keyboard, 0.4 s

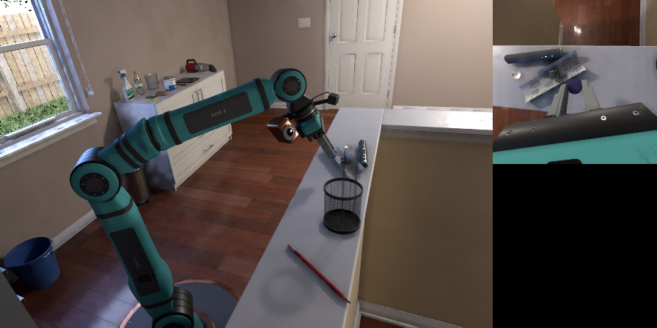R 195 411 809, 49 87 -8, -16 0 -99, 27. Camera 1605, -5 47 88, 99 11 0

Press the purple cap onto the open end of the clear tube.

> a9 r59 s46 e9 x8
